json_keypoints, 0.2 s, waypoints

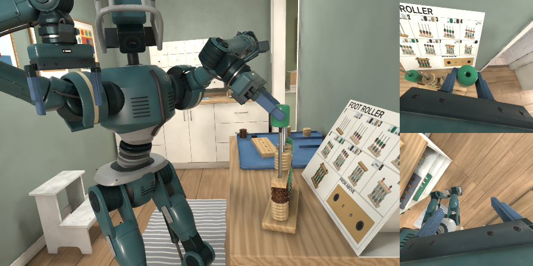R 259 -326 345, 0 0 -100, 0 -100 0, 110. L 566 11 288, 68 26 -68, 35 -94 0, 41. Base. Camera 841 -560 408, -66 71 -25, 74 67 -7
{"right": {"points": [259.2, -326.0, 465.5, 259.2, -260.9, 345.5, 259.3, -390.9, 345.4]}, "left": {"points": [484.2, -19.8, 370.4, 576.9, -17.6, 288.4, 555.7, 39.4, 288.6]}, "base": [0.0, 0.0, 0.000]}

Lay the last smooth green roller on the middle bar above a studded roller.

{"left": {"points": [484.3, -19.6, 362.2, 575.3, -12.8, 280.3, 557.6, 34.9, 280.4]}, "base": [0.1, 0.2, 0.000]}
